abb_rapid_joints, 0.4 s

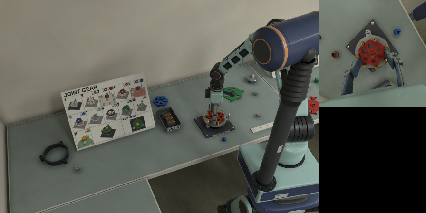R joints 6 42 33 114 -40 36 -22, 449 157 68, 1 0 -100, -97 25 -1, 80. Torso joints 395. Base. Camera -697 600 1224, 73 -10 -67, -16 -99 -2
MoveAbsJ [6.2,42.4,33.2,113.5,-40.1,35.6,-21.9], vmax, fine, tool0;
g_MoveTo 80.4;
Set_torso [395.3];
Set_base [0.0,0.0,0.0];

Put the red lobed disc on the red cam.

MoveAbsJ [6.1,42.5,33.1,113.5,-40.2,35.5,-21.9], vmax, fine, tool0;
g_MoveTo 91.8;
